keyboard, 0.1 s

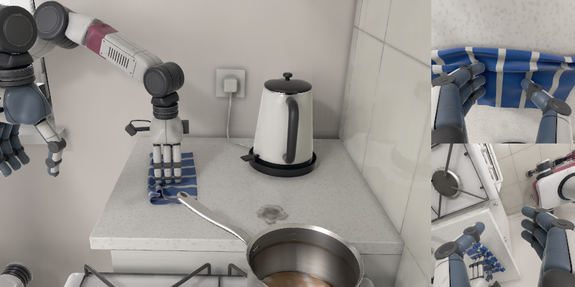R -320 333 641, 0 100 0, -96 0 29, 60, tips 0 -40 145, 23 38 147, 0 38 147, -23 38 147. L -116 487 905, 0 100 -1, -9 1 100, 59, tips 0 39 145, 23 -38 147, 0 -37 147, -23 -37 146. Camera 1416, 0 41 91, 100 0 0

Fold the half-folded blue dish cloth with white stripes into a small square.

L> f2
